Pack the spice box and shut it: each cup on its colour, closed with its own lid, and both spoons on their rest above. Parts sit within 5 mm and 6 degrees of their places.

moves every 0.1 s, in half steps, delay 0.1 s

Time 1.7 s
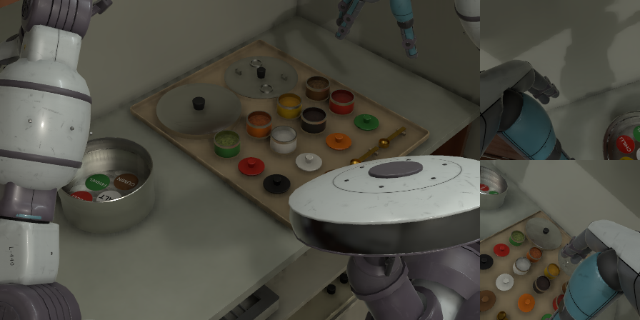C542 R566689543500600500414500551119t521487652i530630654m506630655e656724525 L413688492500600500586500449119t521514652i530370654m506370654e427710393

hold
R500504500500498500500t500503501i500497501m500496500 L498500498500502500500
R500510502500494500500t500507501i500493501m500493500 L497502494500504500500e492494485
R498518504500490500500t500510501i500490501m500490500 L493504487500506500500e485492472
R493526505500486500500t500511500i500490500m500489500 L492504481500510500500e482492464
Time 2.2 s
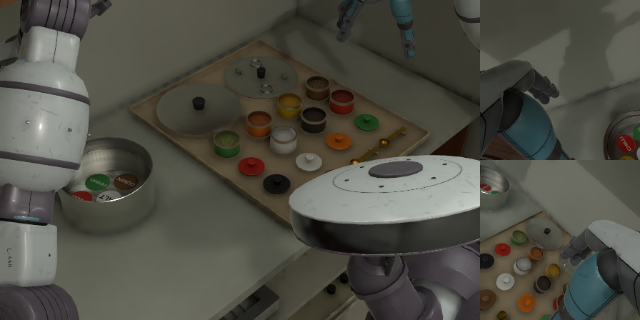C542 R566690544500600500413500549117t521490653i530626655m506627654e656725525 L412689492500600500585500448119t521514652i530370654m506370654e427709392

R491536507500480500500t500510500i500490500m500489500 L491506477500512500500e479494457
R491542509500476500500t500510500i500490500m500489500 L487506470500516500500e476490445
R489548511500472500500t500511500i500489500m500489500 L486510464500518498500e473490433
R487550511500468500500t500511500i500490500m500489500 L482506460502522498500e472488424
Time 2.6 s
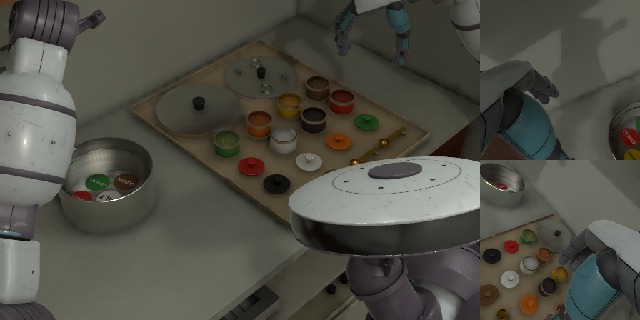C542 R564696545500600500407500538089t522503653i530612655m506613654e657729523 L410690487499600499581500441119t521514652i530370654m506370654e422708383

R487556511500468500500t500512500i500490500m500489500 L481512456500524498500e473492420
R488556515500468502500t500511500i500490500m500489500 L479512453500526498500e475490419
R490554515500468502500t500510500i500489500m500489500 L481510452500526498500e480498423
R492552513500468500500t500509500i500490500m500495500 L482510450502526498500
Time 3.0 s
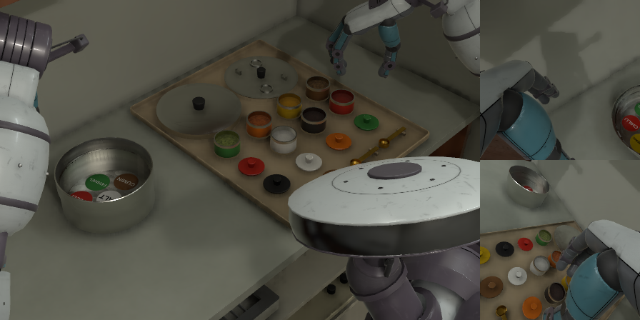C542 R561709548500600500401500513059t521518653i530598655m506597655e659735520 L406692477499600499568500427119t521514652i530370654m506370654e417705368

R490552513500468500500t500507500i500495500m500495500 L482512450502526498500
R488554513500468500500t500502500i500497500m500496500 L477514451500526498500
R488554513500468500500t500498500m500499500 L477512453500526498500
R491554511500468500500t500504499i500495499m500498499 L477512453500526498500
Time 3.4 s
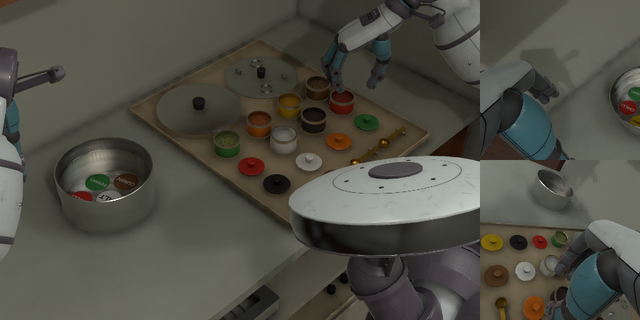C542 R560718550500600500400500493045t521526653i530591655m506591655e659738518 L403694469499600500556500417119t521514652i530370654m506370654e415709356

R491554511500468500500t500501500i500499500m500499500 L477512453500524500500
R489554511500468500500t500503500i500498500 L479512455500524500500
R489554511500468500500t500507499i500496499m500497500 L480510460498522500500
R488552513500470500500t500501500i500501500m500499500 L484510464498520498500e500506466
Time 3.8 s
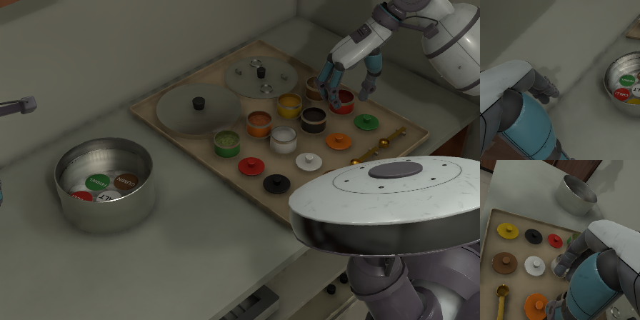C542 R557730552500600500405500468041t522527653i530588655m506589654e659739518 L398697458499600501538501408119t521514652i530370654m506370654e414713347

R490544513500474500500t500499500 L485506470500516498500
R493536511500478500500 L489504475500514500500
R495528506500484500500m500501500 L490506479500510500500
R497522506500488500500 L492504485498508500500
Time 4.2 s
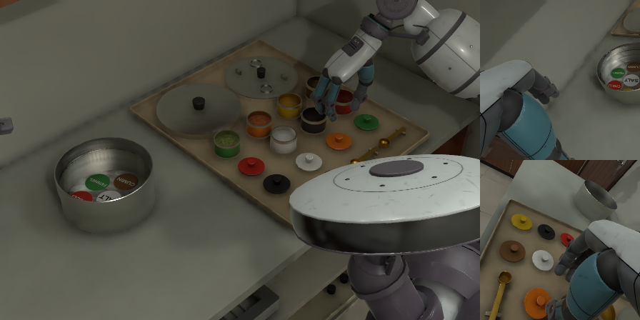C542 R555739555500600500412500452041t521528653i530589655m506588654e658738519 L396698452499600500527500404119t521514652i530370654m506370654e414715341

R498514504 L495504491
R500506502500496498500
hold
R500500500500500500500
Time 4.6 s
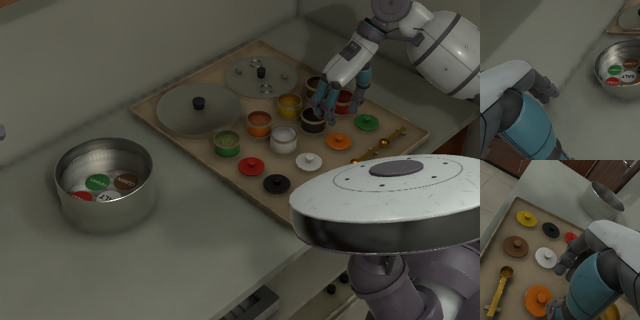C542 R555741555500600500415500448041t521527653i530589655m506589654e658738519 L395699451500600500525500403119t521514652i530370654m506370654e414716339

hold
Rt500501500i500498500m500498500
R500506498t500504500i500495500m500495500
R502516496i500495500
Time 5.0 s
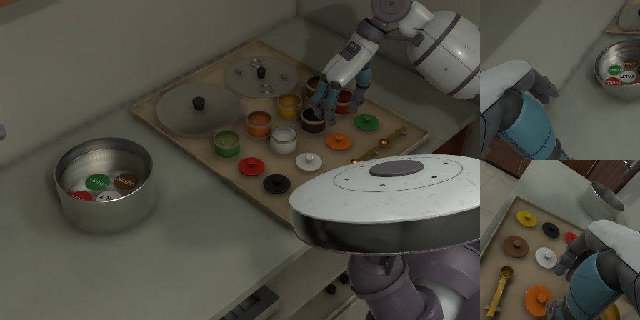C542 R555742555500600500415500448040t521528653i530588655m506588654e658737519 L395699451500600500525500403119t521514652i530370654m506370654e414715339

R505530494t500504500i500495500m500495500
R504538496t500503500i500496500m500496500e512514485
R504540496t500503500
R504538496t500501500i500498500m500499500
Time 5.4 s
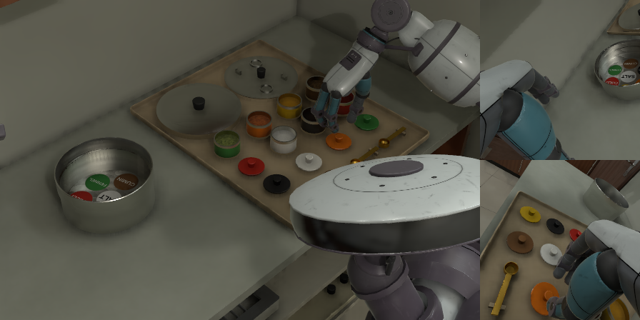C542 R556748554500600500415500448029t522532653i530582655m506582654e659740517 L395699451500600500525500403119t521514652i530370654m506370654e414715339

R502532498t500508498i500494498m500497499
R500530500t500501500i500501500m499500500
R500524500t500503500i500498500m500499500
R500520500t501507499i500496499m500498499
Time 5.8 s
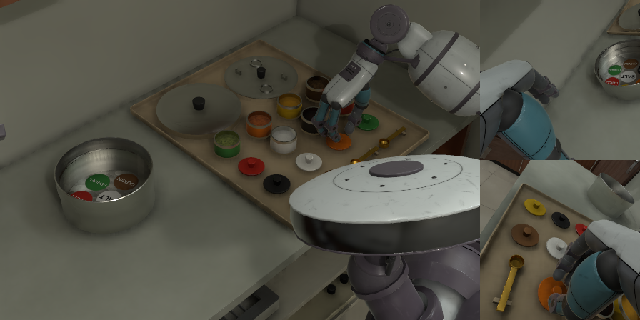C542 R556754554500600500415500448023t522536652i530579654m506580654e661743515 L395699451500600500525500403119t521514652i530370654m506370654e414715339

R500514500t500499500i500501500m501500500
R500510500t499497501m500501501
R500506500i500505501m500502501
hold
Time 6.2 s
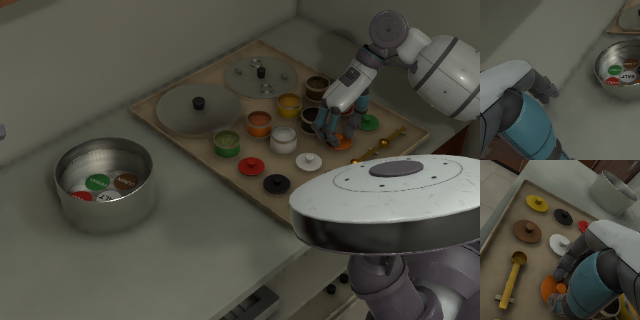C542 R556757554500600500415500448023t522536653i530579654m506580654e661744514 L395699451500600500525500403119t521514652i530370654m506370654e414715339

Rt500499500
Ri500503501 L500500500
Rt500501500
Rt500505500i500498501m500497500
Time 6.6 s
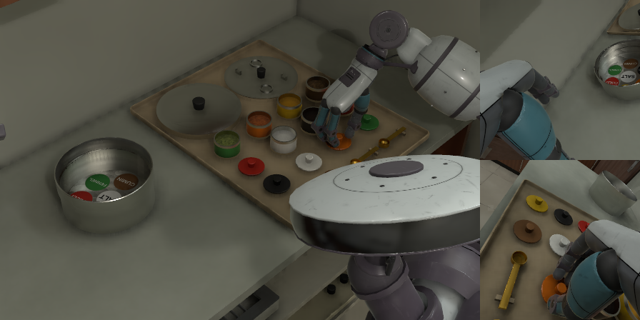C542 R556757554500600500415500448025t521535653i530580654m506581654e661744514 L395699450500600500525500403119t521514652i530370654m506370654e414715339

Ri500496500m500495500
Rt501500500i500495500
Rt500497500i500494500m500495500
Rt500497500i500495500m500495500
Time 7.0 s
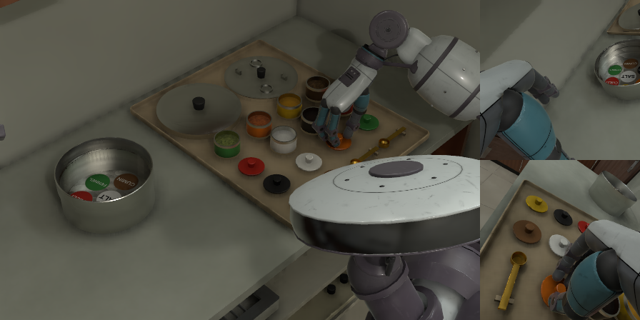C542 R556757554500600500415500448018t521538653i530576655m506576654e661744514 L395699450500600500525500403119t521514652i530370654m506370654e414715339

Ri500494500m500495500
Ri500494500m500495500
Ri500494500m500495500
Ri500493499m500495500
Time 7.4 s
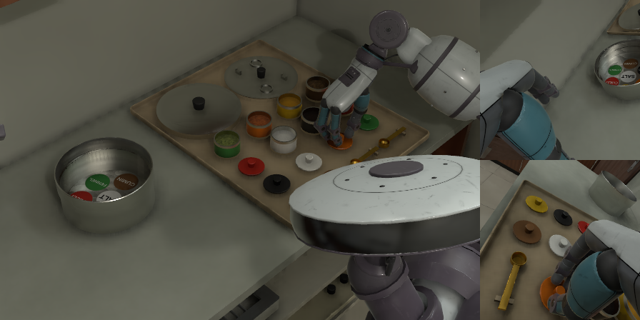C542 R556757554500600500415500448014t521536653i530570655m506570655e661744514 L395699450500600500525500403119t521514652i530370654m506370654e414715339

Rm500495500
R500496500t501511498i500493498m500498499
R500488500t502519495i500489495m500496497
R500476500t502525492i499486494m500494496
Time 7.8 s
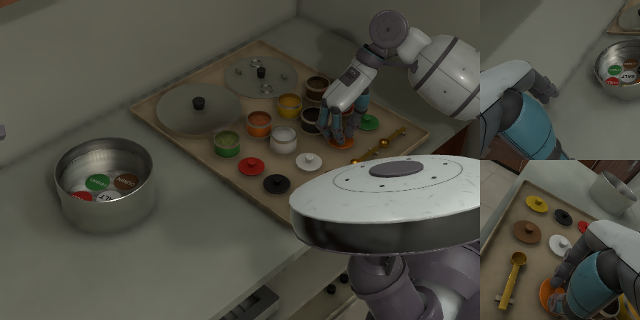C542 R556756554500600500415500448007t522538653i530564654m506566655e661744514 L395699450500600500525500403119t521514652i530370654m506370654e414715339

R500466502t501518494i499489495
R500454502t501515496i499491496
R496448504
R477448507
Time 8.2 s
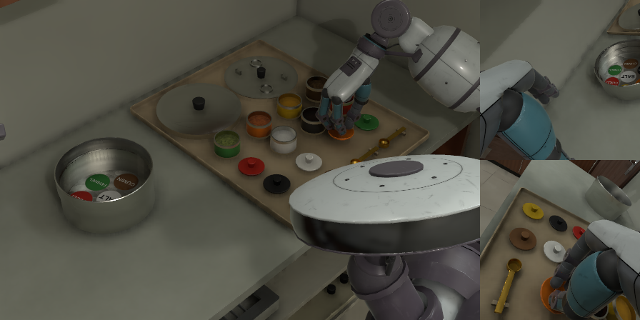C542 R556750554500600500415500448005t522540652i529564654m505567654e660742516 L395699450500600500525500403119t521514652i530370654m506370654e414715339

R453458511m501494498
R426476516e473428545
R411494520
R405504522t501517495i500489496m501494497
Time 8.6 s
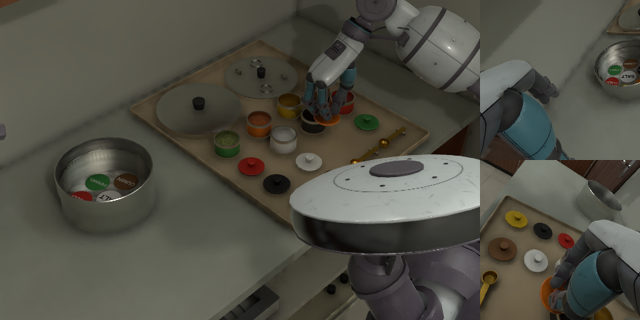C542 R545742557501600500415500448005t522540653i529564654m506566654e655732523 L395699450500600499525500403119t521514652i530370654m506370654e414715339

R405506522t501520494i500488495m501493496
R411504520t501522493i499486495m501492496
R419504519i499487494
R430504514
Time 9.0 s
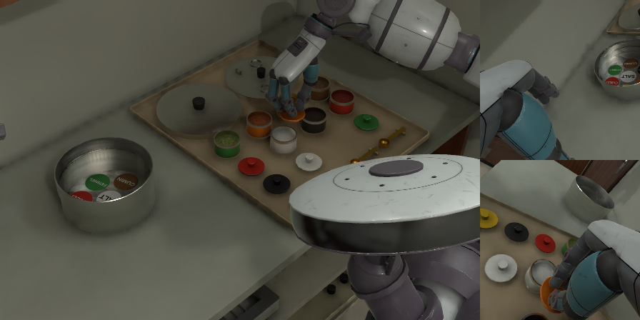C542 R529742560501600499415501448004t522540653i530563654m506567654e647713533 L395699451500600499525500403119t521514652i530370654m506370654e414715339

R438504511
R451504509
R461502510e470464513
R471502507
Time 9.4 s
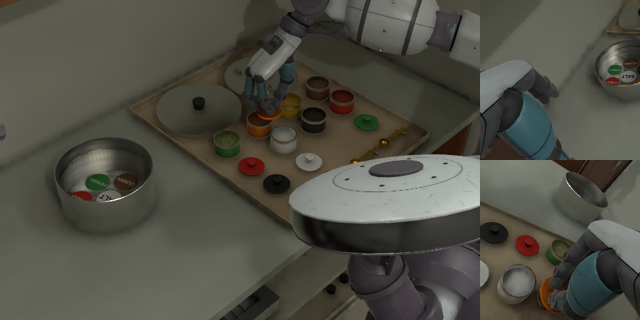C542 R516743563501600500415501448004t522541653i531562653m506567654e638697537 L395699450500600499525500403119t521514652i530370654m506370654e414715339

R479502504t500514496i499493498m500493497 L500500500
hold
Ri498492497
hold
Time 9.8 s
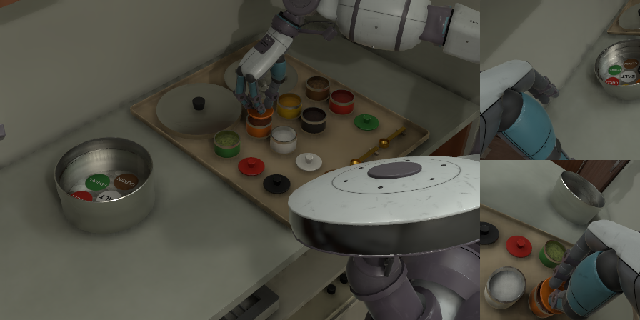C542 R511743564500600500415500448004t522540653i531563654m505567655e634693539 L395699450500600500525500403119t521514652i530370654m506370654e414716339

hold
hold
R498504500
R498506498
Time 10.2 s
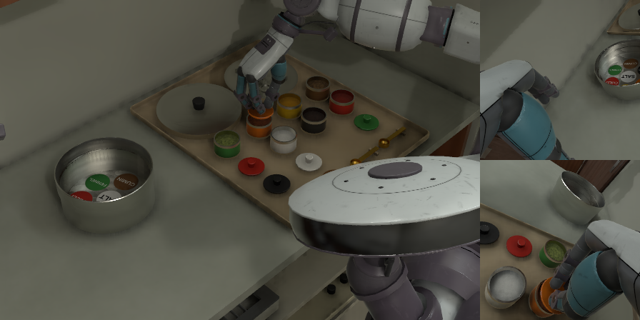C542 R511743564500600500415500448004t521540653i529563654m505567655e635694539 L395699450500600500525500403119t521514652i530370654m506370654e414716339

R500510496
R500512496
R500512498
R498510500
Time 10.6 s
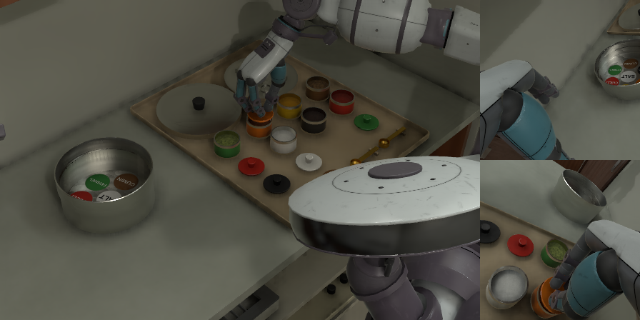C542 R511745563500600500415500448004t521540653i529563654m505567655e635694539 L395699450500600500525500403119t521514652i530370654m506370654e414716339

R498510500
R498510498
R500506498
hold
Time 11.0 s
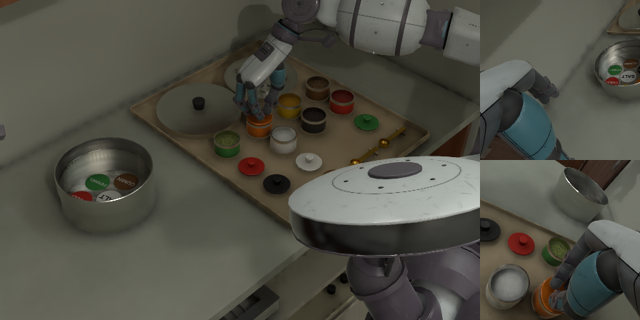C542 R511747563500600500415500448004t521540653i529563654m505567655e635694539 L395699450500600500525500403119t521514652i530370654m506370654e414716339

hold
hold
R500502500
R500504500
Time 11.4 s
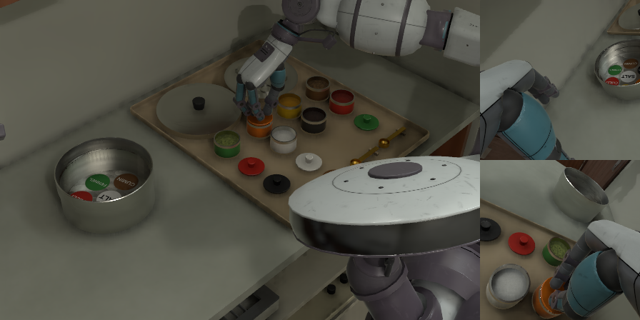C542 R511747563500600500415500448004t521540653i529563654m505567655e635694539 L395699450500600500525500403119t521514652i530370654m506370654e414716339

R500506500
R500508500
R500510500t501517495i500491496m501493496
R500512500t501520493i500490495m501492495
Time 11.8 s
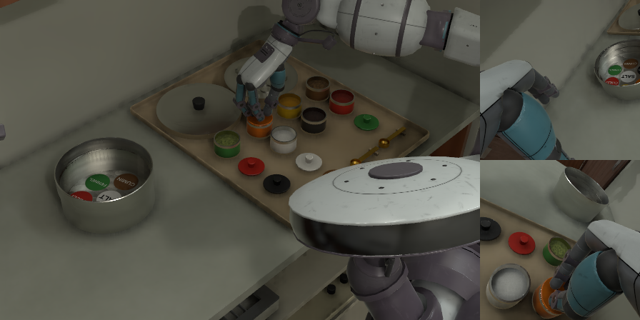C542 R511748563500600500415500448004t521540653i529563654m505567655e635694539 L395699450500600500525500403119t521514652i530370654m506370654e414716339

R500514502t502522492i500488494m501491495
Ri499489495
R502514500
R502512500
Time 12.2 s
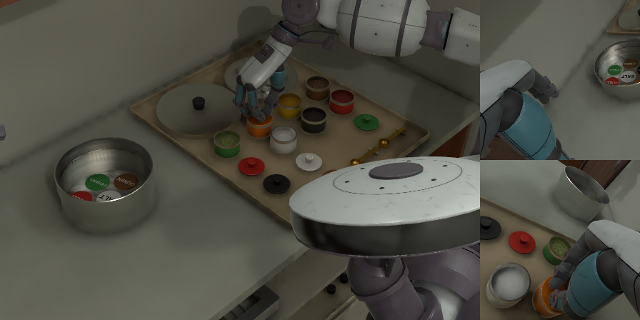C542 R511748563500600500415500448003t521541652i530562653m505567654e635694539 L395699450500600500525500403119t521514652i530370654m506370654e414716339

hold
hold
Rt501515496i500492497m501494498
Rt501512497i500494498m501495498
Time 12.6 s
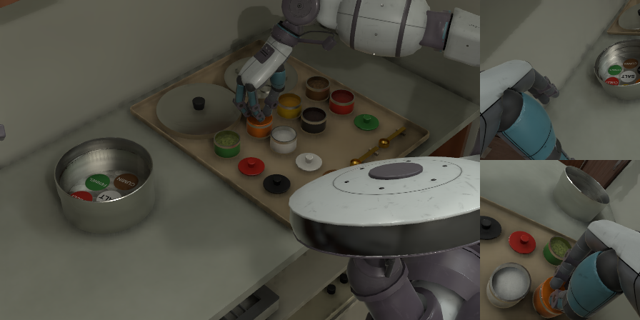C542 R511748563500600501415500448003t521541652i529562653m505567654e635694539 L395699450500600500525500403119t521514652i530370654m506370654e414716339

Rt500509498i500496499m501496499
Rt500507498i500497499
Rt500506499i500498499m501497499
Rt500505499
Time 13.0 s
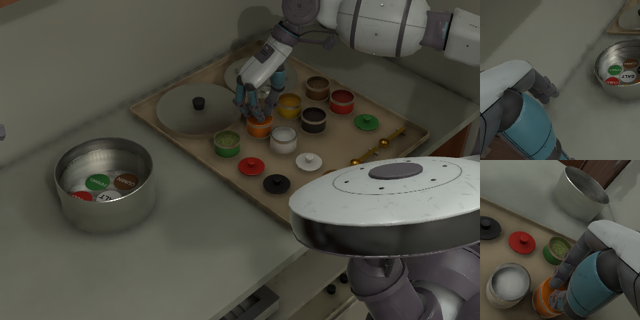C542 R511748563500600500415500448004t521540653i530563654m506567654e635695539 L395699450500600500525500403119t521514652i530370654m506370654e414716339

Rt499504499i500499499
hold
Ri499499500m500497499
R500512500t500508498i499496499m500494497
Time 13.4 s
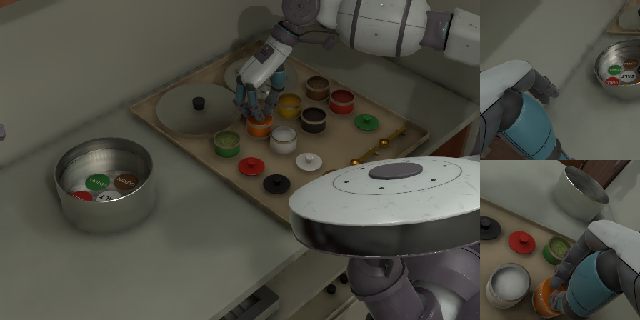C542 R511748563500600500415500448005t521540653i530563654m506568654e635695539 L395699450500600500525500403119t521514652i530370654m506370654e414716339

R500508500t500514496i499492497m500492496
Rt501517495i500490496m501491496
hold
R502506502t501517495
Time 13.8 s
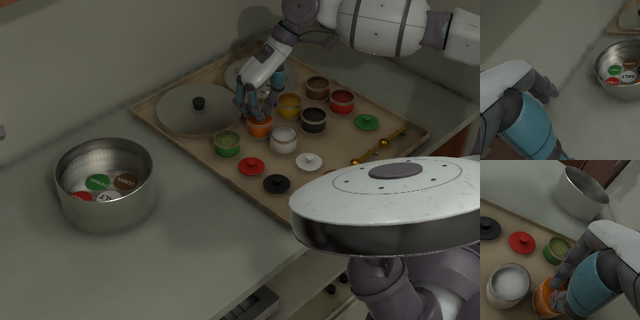C542 R511748563500600500415500448004t521540653i530562654m505567654e635694539 L395699450500600500525500403119t521514652i530370654m506370654e414716339

hold
hold
hold
R500504500
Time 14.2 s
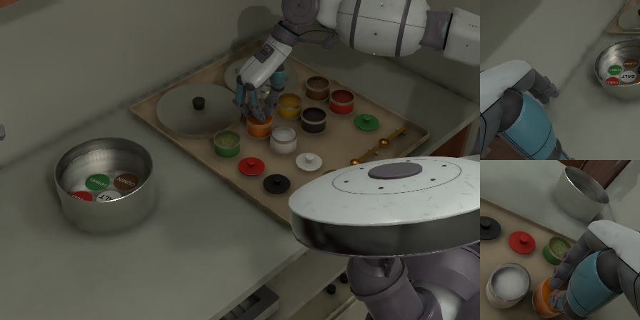C542 R511748563500600500415500448004t521541653i531562654m506567654e635694539 L395699450500600500525500403119t521514652i530370654m506370654e414716339

R500500500
R500496500
R500492500
R500490500
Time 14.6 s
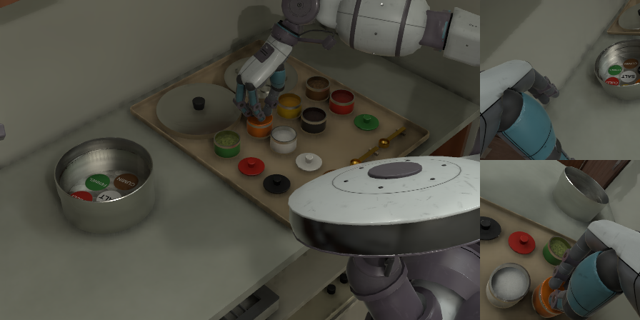C542 R511748563500600500415500448004t521541653i531562654m506567655e635694539 L395699451500600500525500403119t521514652i530370654m506370654e414716339

R502490498t500512497i499495498m501492496
R500490498
R500492500
hold
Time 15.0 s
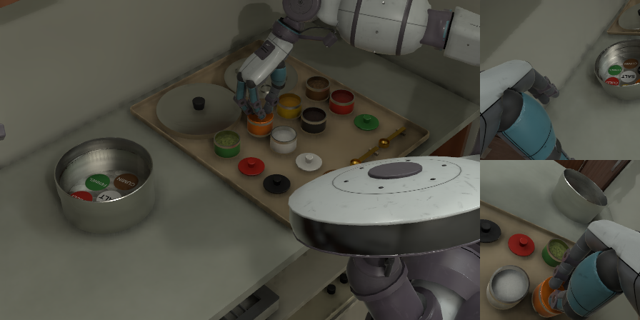C542 R511746563500600500415500448004t521540653i531562654m506567655e635694539 L395699450500600500525500403119t521514652i530370654m506370654e414716339

hold
hold
R498492500
R498484498
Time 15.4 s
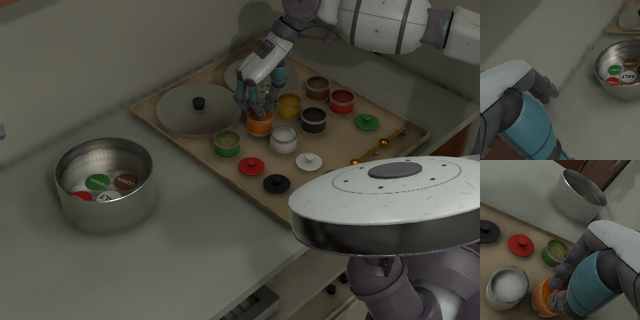C542 R511745563500600500415500448004t521540653i531562654m506567655e635694539 L395699450500600500525500403119t521514652i530370654m506370654e414716339

R498474498
R498466496t501513496
R497456494t501515496i499493498m500491496
R493450489t501517495i499492497
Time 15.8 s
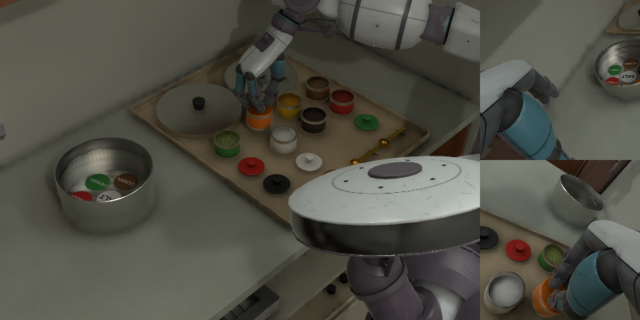C542 R511740562500600500415500448004t521540653i531562654m506567655e635693539 L395699450500600500525500403119t521514652i530370654m506370654e414716339

R482448482t501518494m500490495
R469446472t501519494i499490496m501489495
R452454458500502500500
R441466449500506500500e467458506
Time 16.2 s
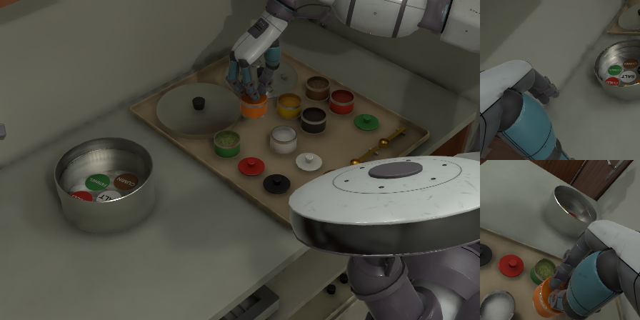C542 R506729558500600500415500448003t522541653i531562654m505567655e632688539 L395699450500600499525500403119t521514652i530370654m506370654e414716339

R434478444500506500500
R432486442500506500500
R432490440
R434492442500506502500
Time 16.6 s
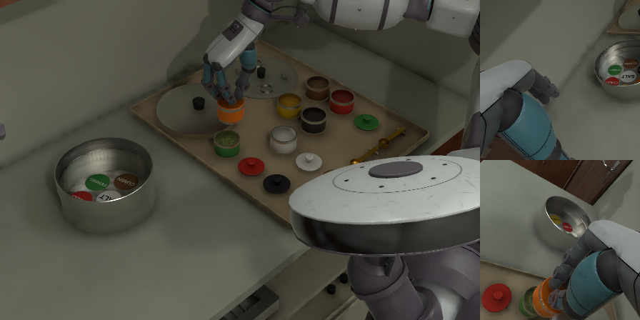C542 R493725547501600500412501452003t522541653i531562654m506567655e624678540 L395699450500600499525500403119t521514652i530370654m506370654e414716339

R434494442500506502500
R434496440500506502500
R434496438500504502500
R435496436500504502500
